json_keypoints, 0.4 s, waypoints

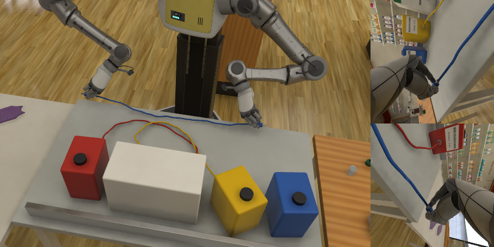R 523 -296 60, 14 -67 -73, 98 18 3, 6, tips 15 31 134, 19 59 136, 7 48 68, -11 47 60. L 405 416 60, -8 68 -73, -99 -14 -2, 3, tips 16 -37 134, 18 -64 135, 7 -49 67, -11 -47 60. Base. Camera 1415 420 1076, -65 -20 -74, -34 94 5
{"right": {"points": [505.8, -215.9, 147.1, 510.2, -298.8, 59.5, 536.2, -294.0, 60.2], "thumb": [15.3, 30.9, 134.3], "index": [18.9, 58.8, 136.0], "middle": [6.9, 48.2, 67.7], "ring": [-11.0, 46.8, 60.0]}, "left": {"points": [414.1, 334.6, 147.3, 393.4, 414.4, 59.3, 416.4, 417.6, 59.9], "thumb": [16.3, -36.9, 133.7], "index": [17.7, -63.7, 135.4], "middle": [6.9, -48.8, 67.2], "ring": [-11.4, -46.5, 60.1]}, "base": [0.0, 0.0, 0.000]}

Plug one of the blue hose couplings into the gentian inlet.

{"right": {"points": [498.4, -182.7, 174.4, 522.6, -260.6, 85.8, 541.0, -252.5, 86.0], "thumb": [11.3, 50.8, 128.0], "index": [20.9, 38.8, 128.0], "middle": [6.8, 47.5, 68.3], "ring": [-11.0, 46.9, 60.0]}, "left": {"points": [422.9, 351.3, 165.7, 420.9, 430.9, 75.4, 440.9, 429.7, 76.1], "thumb": [20.3, -60.9, 124.7], "index": [21.7, -39.7, 124.4], "middle": [6.8, -48.6, 67.9], "ring": [-11.5, -46.6, 60.2]}}
